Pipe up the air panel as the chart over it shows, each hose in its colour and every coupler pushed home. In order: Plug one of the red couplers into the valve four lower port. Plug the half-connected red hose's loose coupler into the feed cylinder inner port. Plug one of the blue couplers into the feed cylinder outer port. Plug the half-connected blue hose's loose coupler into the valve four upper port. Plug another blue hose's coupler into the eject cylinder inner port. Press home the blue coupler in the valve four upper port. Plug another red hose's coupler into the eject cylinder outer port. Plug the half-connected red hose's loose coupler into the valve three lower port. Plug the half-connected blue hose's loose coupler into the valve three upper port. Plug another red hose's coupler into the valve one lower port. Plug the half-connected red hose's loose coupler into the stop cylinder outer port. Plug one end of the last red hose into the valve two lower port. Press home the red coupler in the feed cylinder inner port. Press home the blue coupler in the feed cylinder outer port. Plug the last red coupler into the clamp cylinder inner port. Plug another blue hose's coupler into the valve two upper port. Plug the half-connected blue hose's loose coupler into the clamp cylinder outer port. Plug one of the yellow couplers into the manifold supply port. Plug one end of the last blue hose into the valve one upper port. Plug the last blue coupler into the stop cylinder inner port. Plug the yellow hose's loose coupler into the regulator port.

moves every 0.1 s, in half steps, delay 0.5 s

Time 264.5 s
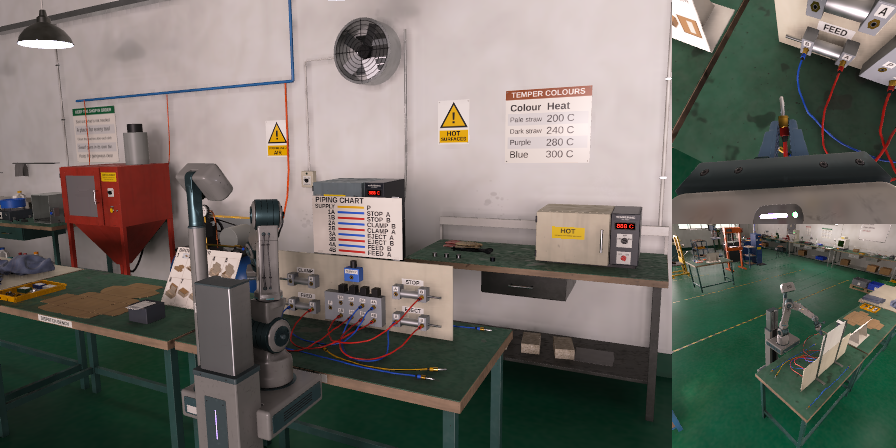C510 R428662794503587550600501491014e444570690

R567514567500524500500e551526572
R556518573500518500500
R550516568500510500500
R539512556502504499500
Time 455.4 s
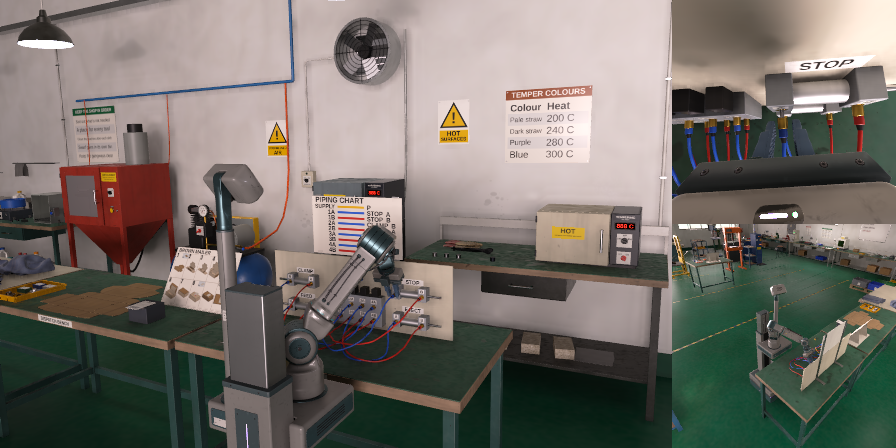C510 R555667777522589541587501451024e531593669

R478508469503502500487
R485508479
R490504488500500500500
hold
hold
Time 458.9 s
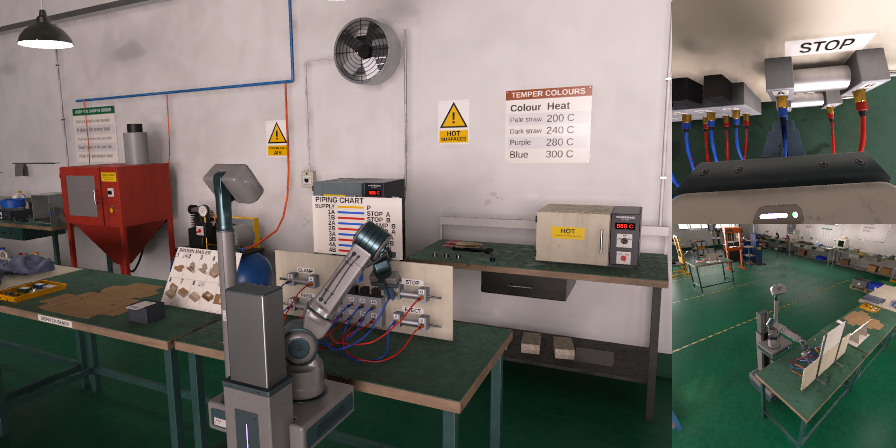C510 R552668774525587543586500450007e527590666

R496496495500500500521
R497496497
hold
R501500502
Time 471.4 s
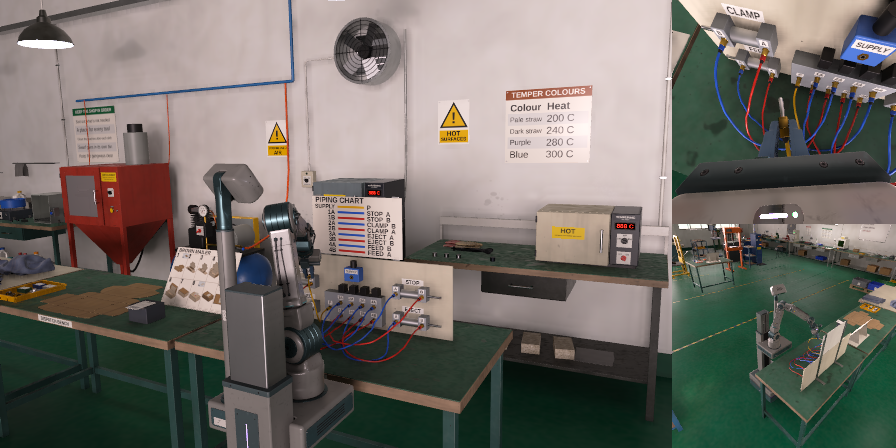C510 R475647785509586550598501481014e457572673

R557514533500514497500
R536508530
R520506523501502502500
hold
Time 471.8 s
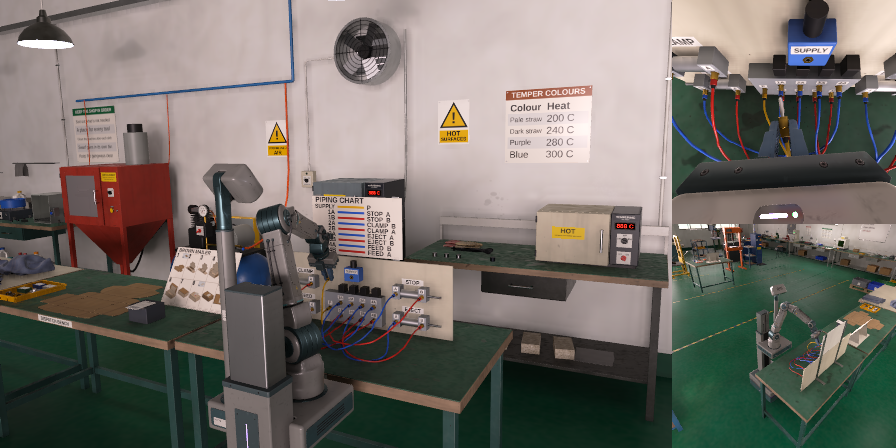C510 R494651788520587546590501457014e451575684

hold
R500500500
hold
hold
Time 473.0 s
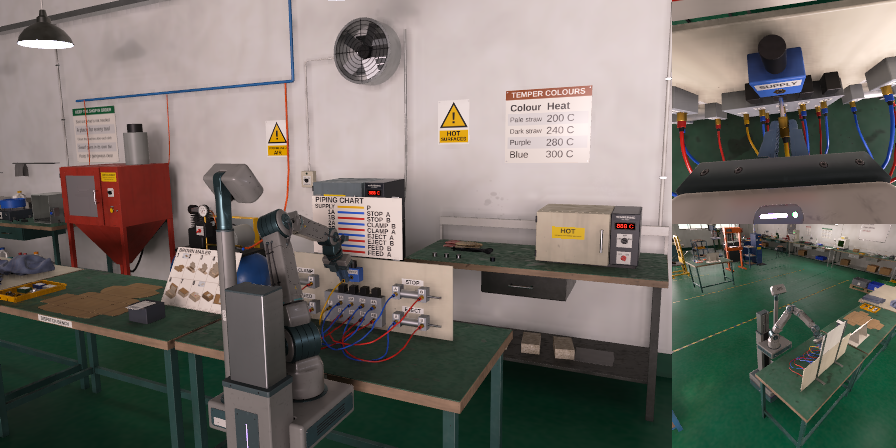C510 R508655797527586543584500446014e450582698

R501500504
R504500505
R505500506
R505498506
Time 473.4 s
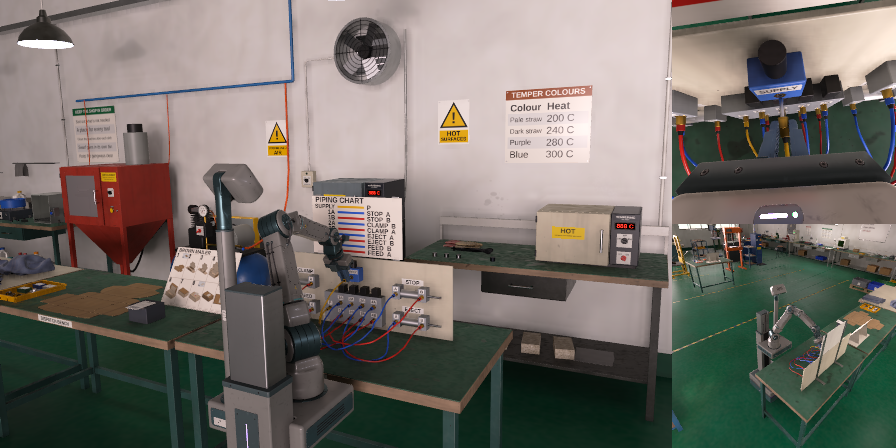C510 R509655798527586543584500446014e451582700

R505498506
R505498506
R505500506
hold
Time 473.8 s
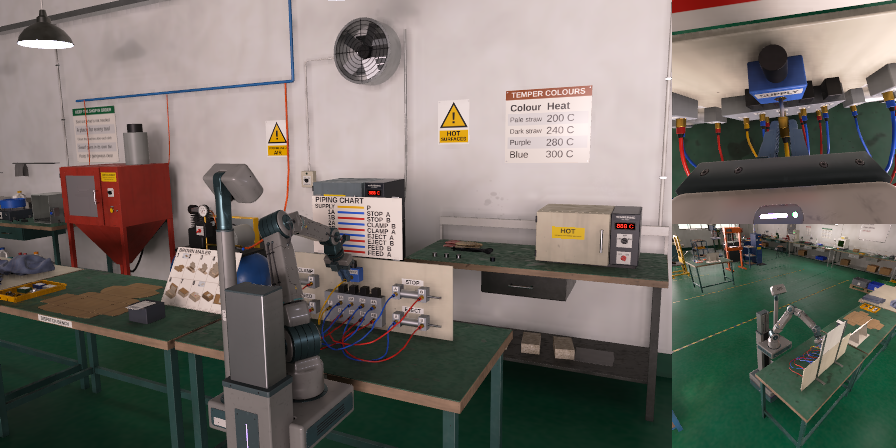C510 R510655799527586543584500446014e451583701

hold
R503500503
R505500506
R508500509
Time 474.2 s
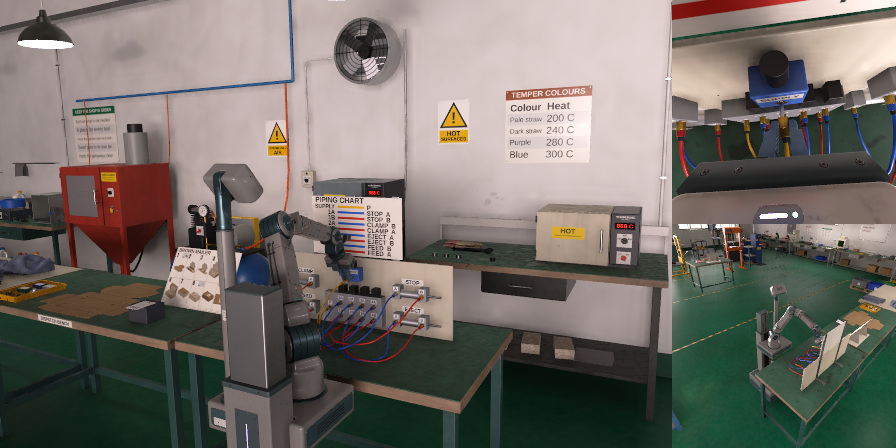C510 R510655801527586543584500446014e451583702

R509498511
R508498509
R507498508
R508498509
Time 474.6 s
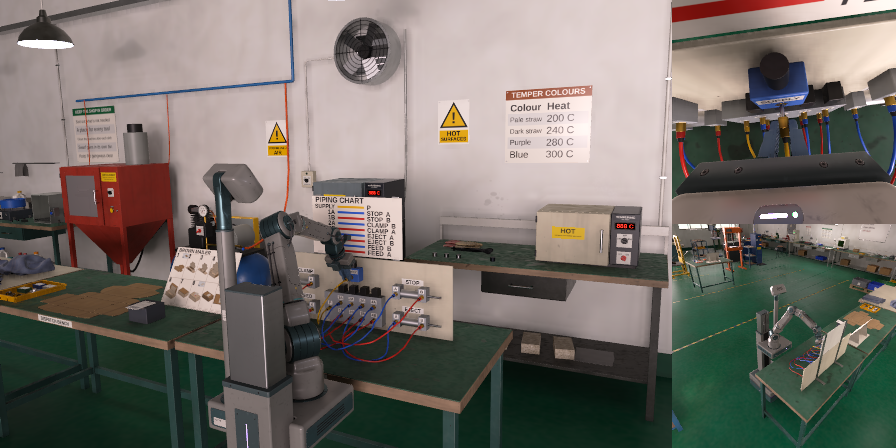C510 R511655801527586543584500446014e452584703

R511498509
hold
hold
hold
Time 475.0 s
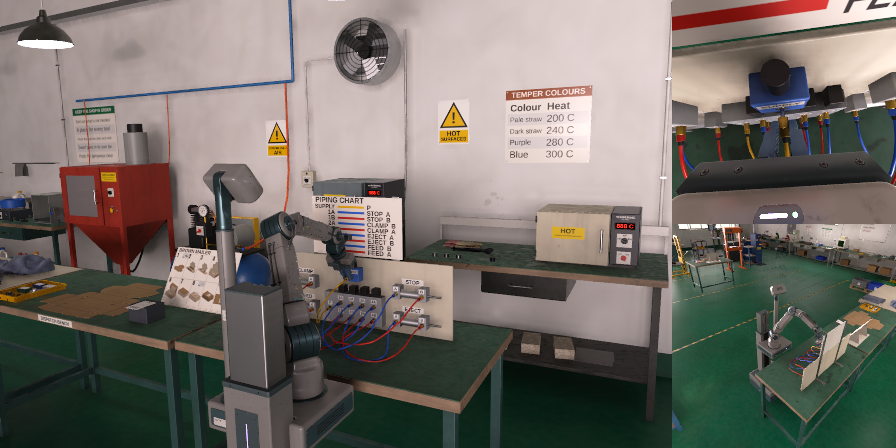C510 R511655802527587542584500446014e452585704

R505498503503502497514
R503498500503502497510
R500500497
hold
hold
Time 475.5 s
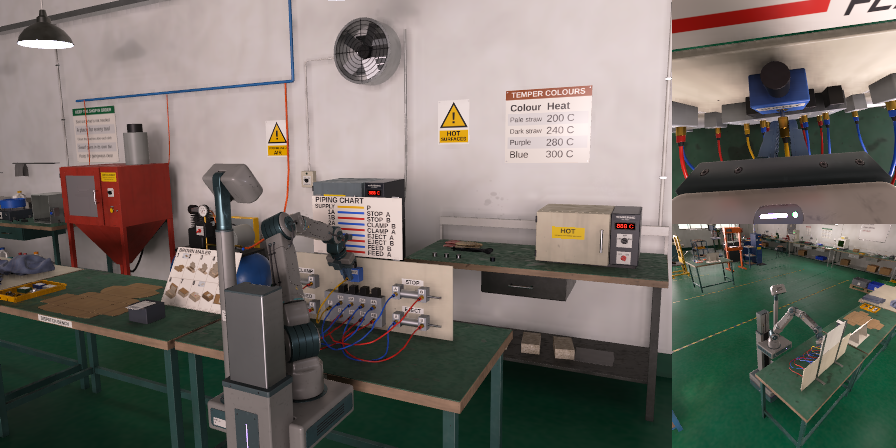C510 R512655803526587542584501446014e453585705

hold
R492504488498494501500
R483508475497488503493
R477506467e498482467
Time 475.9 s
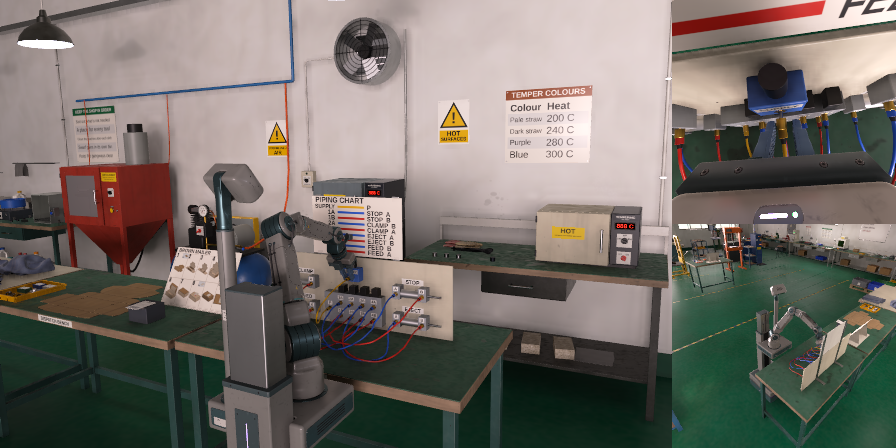C510 R512655803528586543584500445024e452585705

R475506468500496500492
R479504479
R488502486
hold
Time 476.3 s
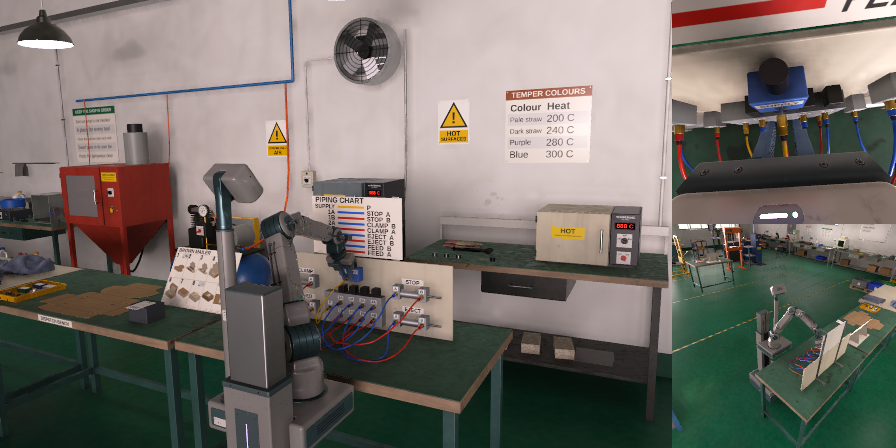C510 R511655801526587543585500448024e452584704

hold
hold
hold
R502500506
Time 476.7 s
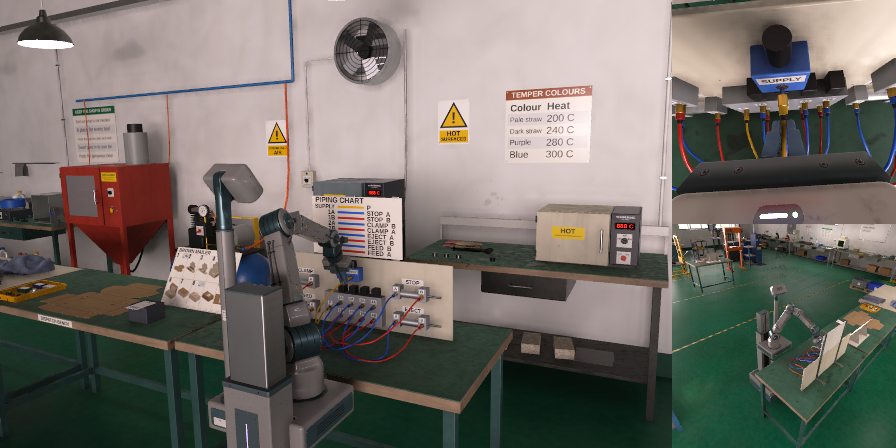C510 R507656796525587544587500450008e452581697

R506502510
R507502515
R510500518
R511500519
R513498521
R511498519
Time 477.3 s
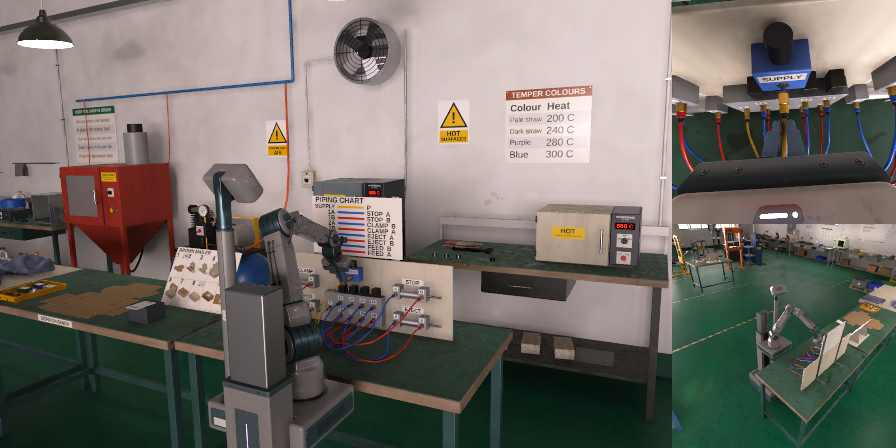C510 R507656796524587543587500450009e452581697

R511500519503500500500
R511500519
R514500525
R515502527
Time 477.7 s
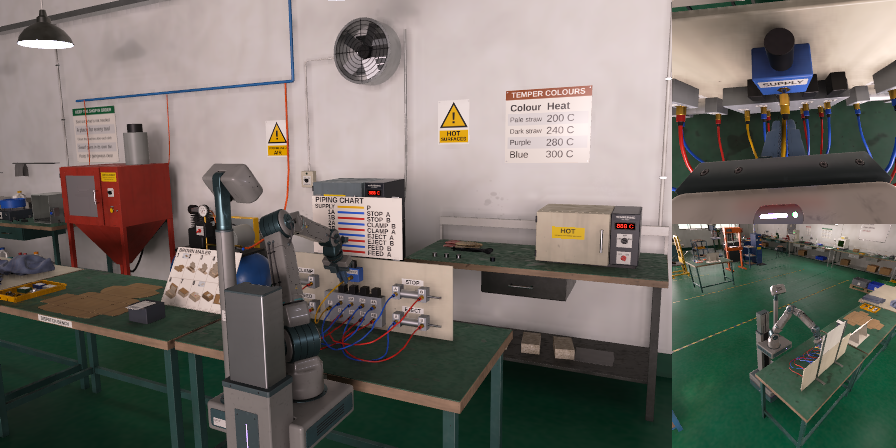C510 R508657797524587543587500450009e452582700

R516502528
hold
hold
R513502521
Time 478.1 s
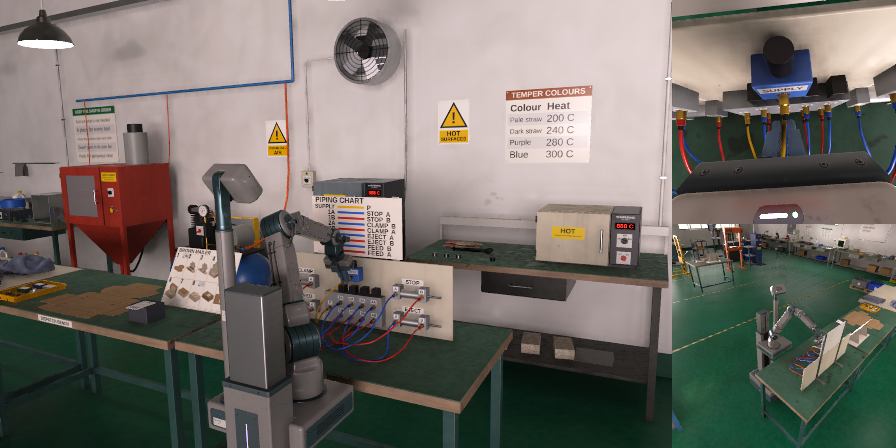C510 R508656799523588542586501450009e453583702

R509502513
R504502507
R501502502505498496492
R501502502
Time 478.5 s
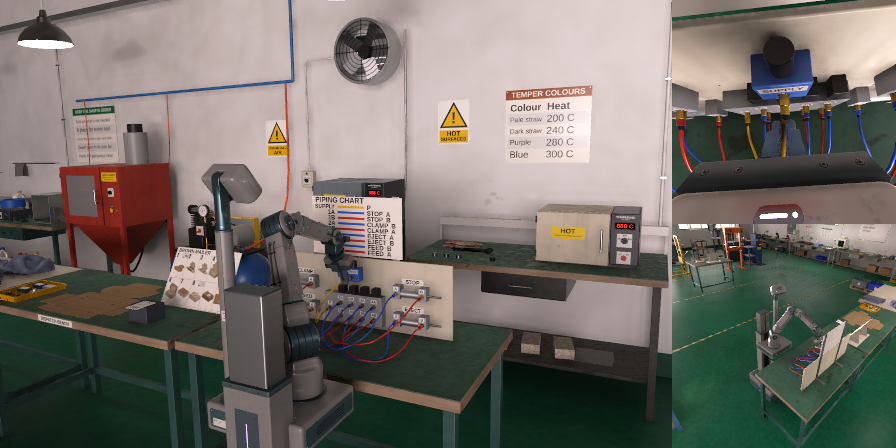C510 R508656799523588541586501450009e453583703

hold
hold
R500502503
R500502500
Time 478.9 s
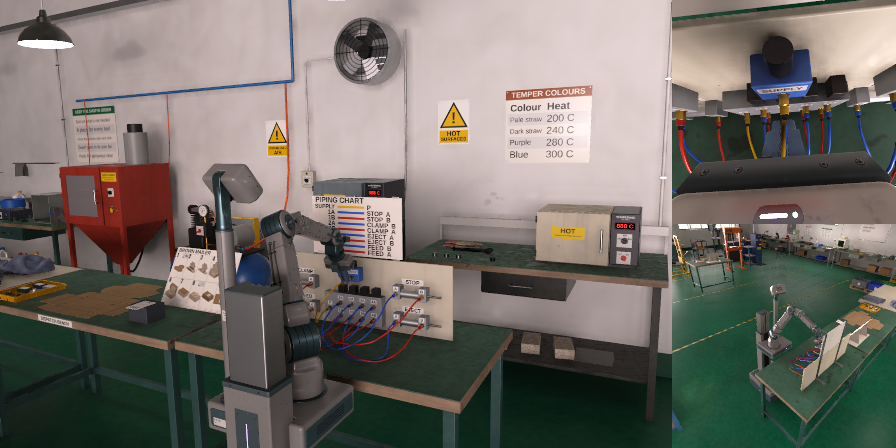C510 R508656799523588542586501450009e453582701

R497502497
R498500494
hold
hold
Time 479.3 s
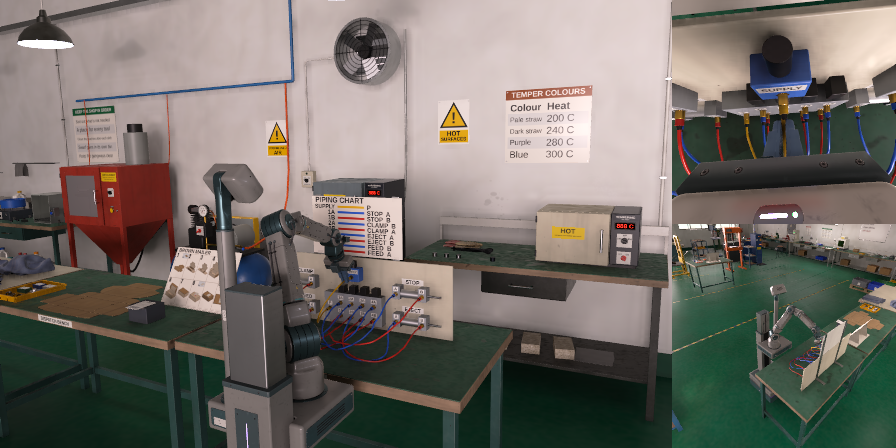C510 R509657798524587543587501450006e453582700

R497498497500500500521
R499498498
hold
hold
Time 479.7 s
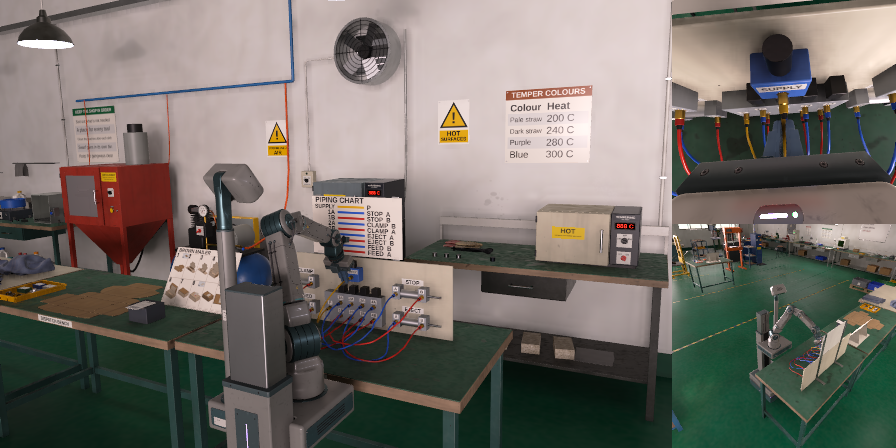C510 R509657798525587544587501450006e453582699

hold
R500498500
hold
hold
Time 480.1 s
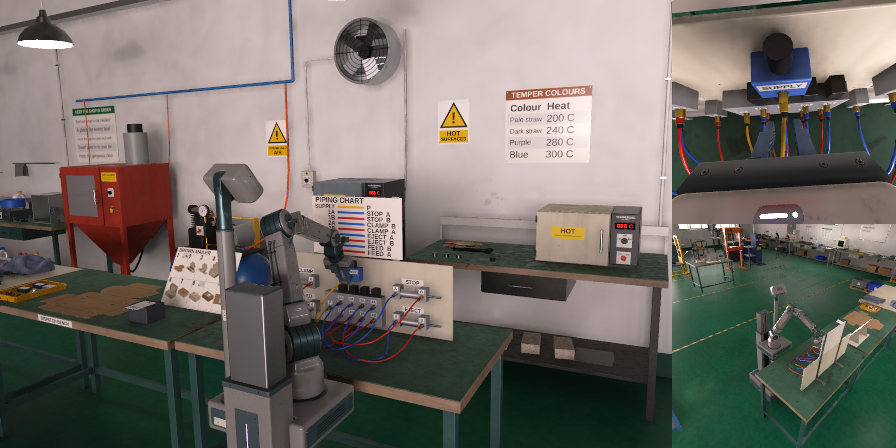C510 R508656798525587544587500450027e453581699

hold
hold
R500488497e495500497
R499472493
R497452481
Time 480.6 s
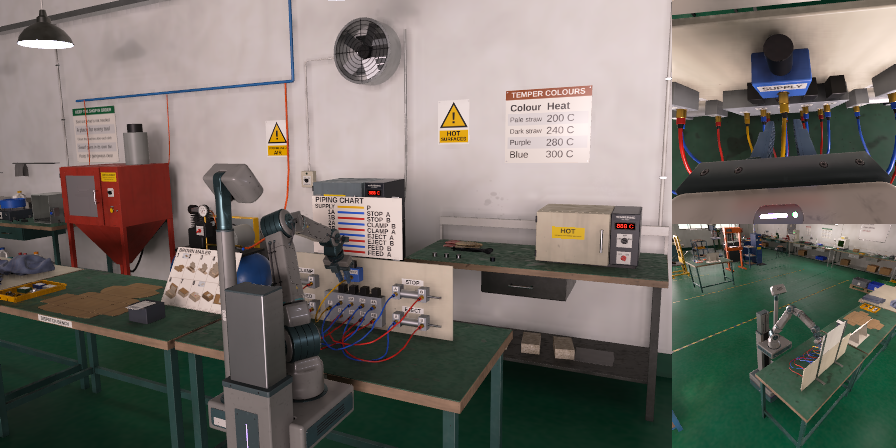C510 R508656798524587544587500450027e453581699

R498438470498502501500
R499426456498504501500
R503420445500506500500
R506422434500508500500
R511432427500508500506
R514452430500508500500
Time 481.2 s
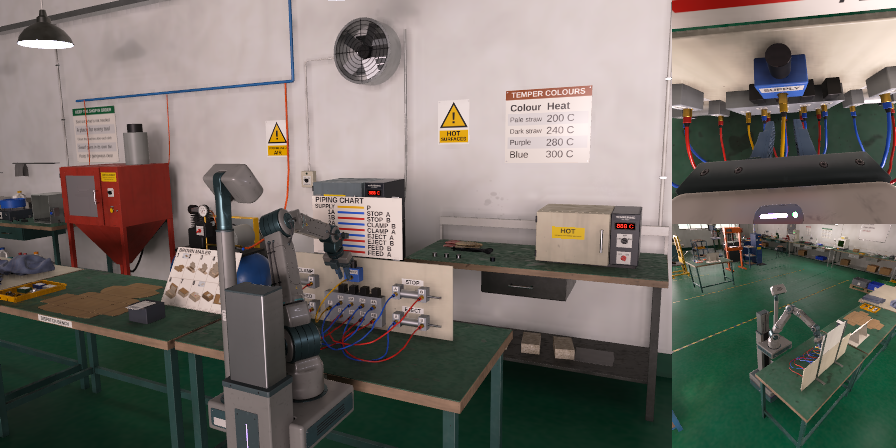C510 R508651796525587544587500450027e452580696

R514468433498508501500e596478407
R516478436498508501506
R531478429500508500500
R542476417500510500505
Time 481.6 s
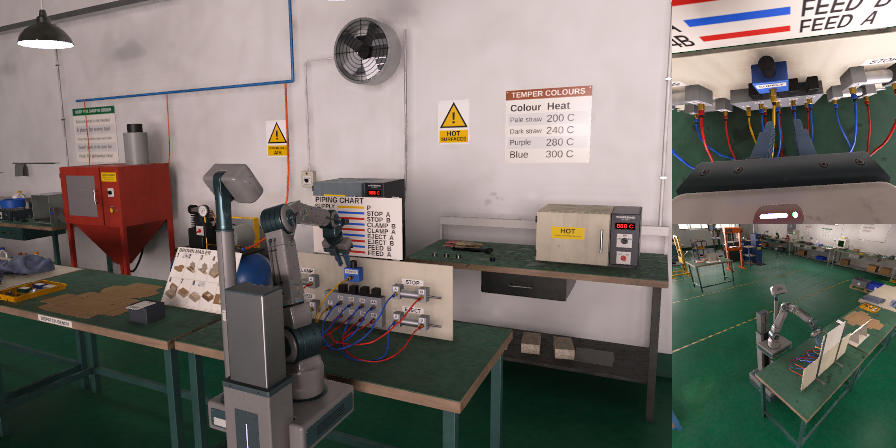C510 R508635785526587543585501447027e455574682

R547474410499510498500
R545478408499510498506
R549482410499510498500e544524420
R552484410500510500506
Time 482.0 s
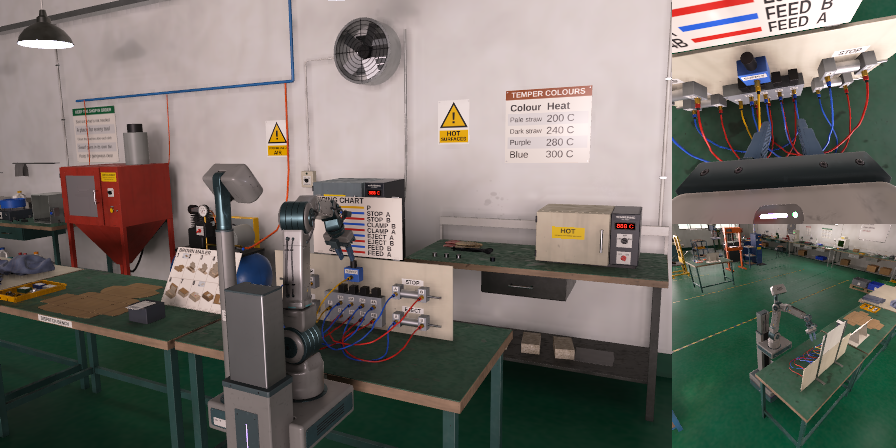C510 R511627771528587541582501442039e475570662

R554486412498510501500
R555488413497510500505e521528432
R556490415497510500500
R559492415498510501506
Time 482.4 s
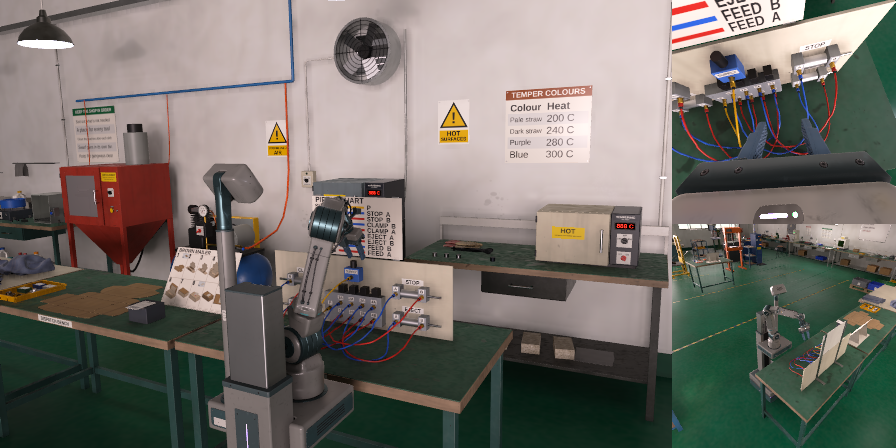C510 R520622753531587539578501437050e495574643

R559494415500510500500e508528438
R557496419500510500504
R554498428497510500500e505526454
R546498440497508500500
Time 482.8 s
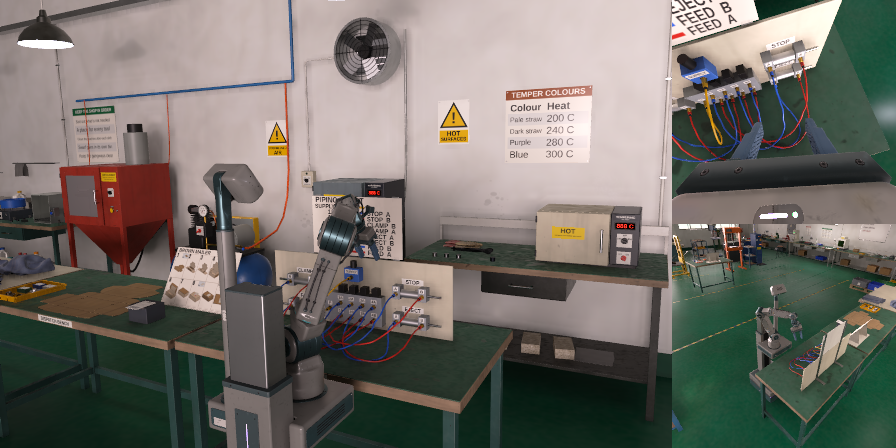C510 R531618735534586537573501431061e501579627

R533498459500506500500
R523498472
R511500485
hold
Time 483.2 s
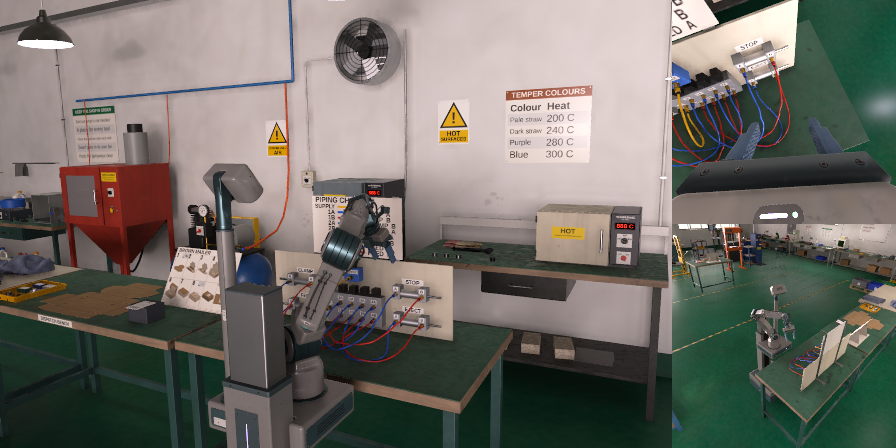C510 R543617717536587535568501427071e503586614

hold
hold
hold
hold
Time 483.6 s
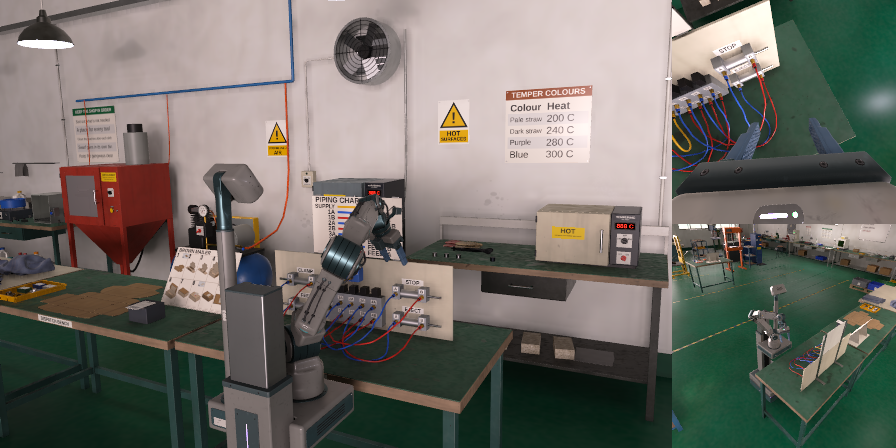C510 R551617708537587533565501424071e503589608

hold
hold
hold
hold
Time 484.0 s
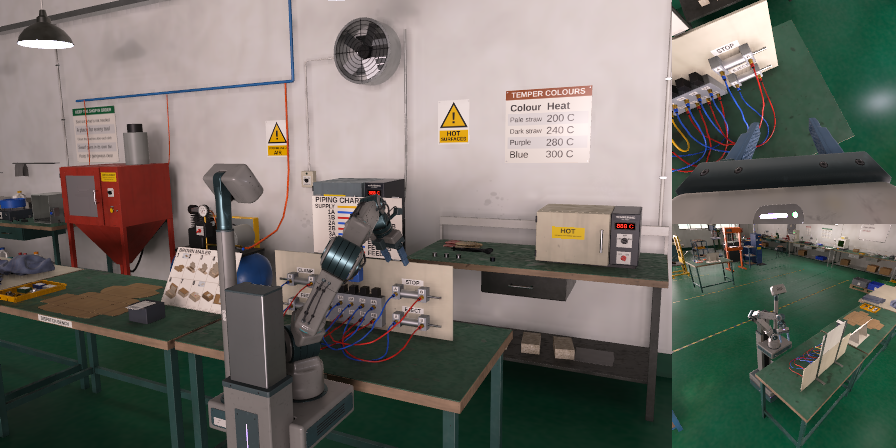C510 R551617707537587533565501424071e503590608

hold
hold
hold
hold
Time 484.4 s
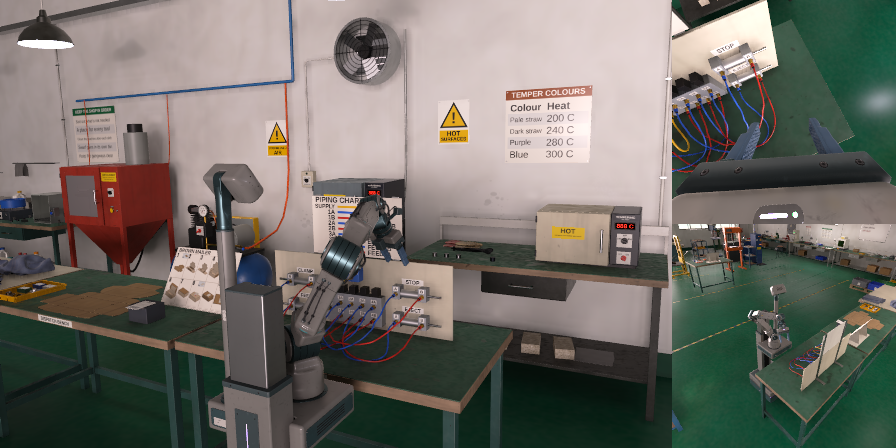C510 R551617707537587533564501424071e503590608

hold
hold
hold
hold
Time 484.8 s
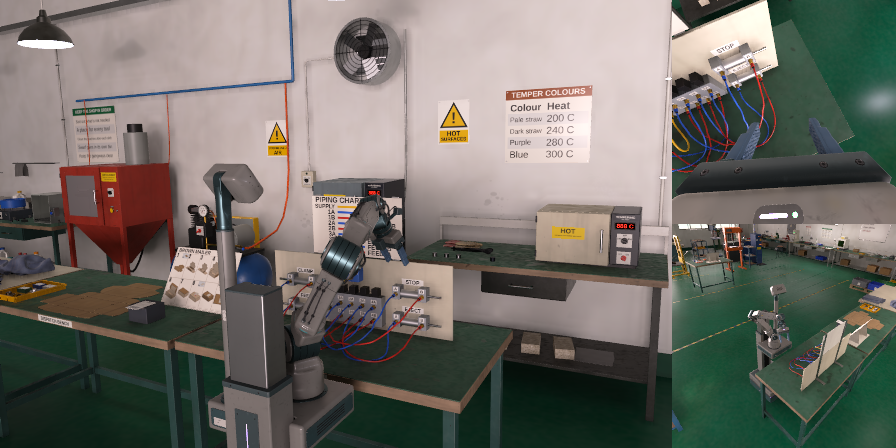C510 R551617707537587533564501424071e503590608

done
